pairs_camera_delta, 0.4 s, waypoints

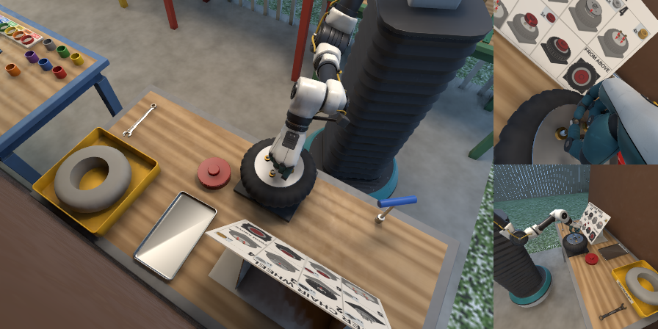R 116 16 860, 1 51 86, -43 78 -45, 2, tips 18 34 106, 19 58 108, 7 45 65, -10 41 58, -22 41 53. Base. Camera 887, -1 -51 -86

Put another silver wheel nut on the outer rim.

position x=+6 y=-7 z=+11 rotation rx=-0.4 ry=-9.5 rz=-16.8 grip=-2 thumb thumb_x=+0 thumb_y=+3 thumb_z=-1 index index_x=+0 index_y=-5 index_z=-2 middle middle_x=+0 middle_y=+0 middle_z=+0 ring ring_x=+0 ring_y=+1 ring_z=-1 little little_x=+0 little_y=+0 little_z=+0 | base forward=+0 left=+0 turn_left=+0.0
